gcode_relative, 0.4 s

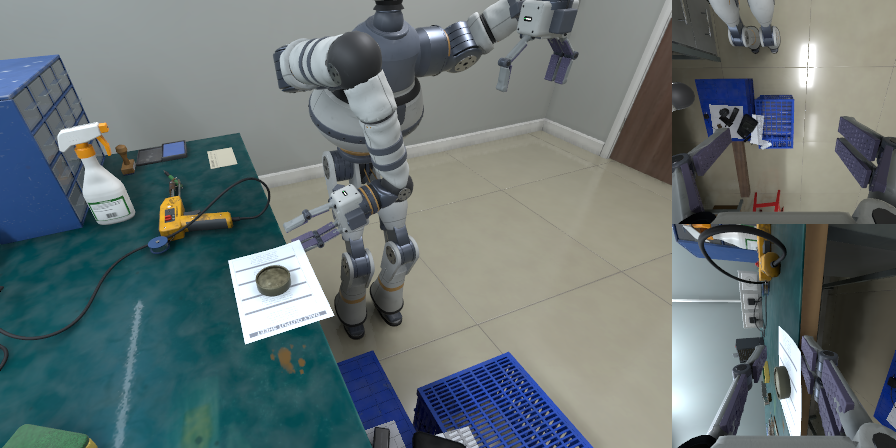R 325 -327 26, 0 -97 -26, 0 26 -97, 44. L 343 167 259, 0 0 -100, 0 100 0, 120. Camera 909 -444 480, -76 26 -59, 35 94 -4

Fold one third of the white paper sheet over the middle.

T1 G91 G1 X6.4 Y-35.6 Z9.1 A-0.2 B-0.1 C0.1 S43.9
T2 G91 G1 X0.0 Y-0.2 Z0.0
